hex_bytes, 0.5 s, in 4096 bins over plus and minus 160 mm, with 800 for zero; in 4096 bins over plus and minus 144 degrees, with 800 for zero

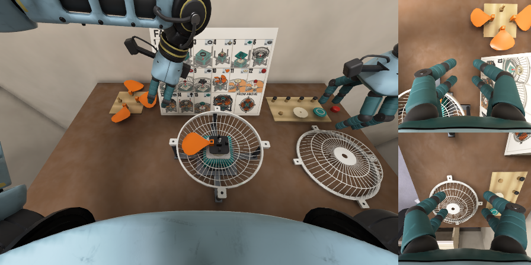R 349 249 222, 0 100 0, 1 0 100, 65, tips 18 -41 131, 19 41 131, -19 41 131, -19 -42 131. L -118 270 299, -44 90 0, 0 0 100, 28, tips 18 22 131, 19 -22 131, -19 -22 131, -19 22 131. Base. Head 0 57. Camera 445, 0 84 54, 100 0 0

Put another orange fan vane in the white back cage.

8008008008008008006AD800800800800800800800800800800800800B40BA9B0D8057F8803BEC8008008008007FD80C8008008008008067FE800800800800800
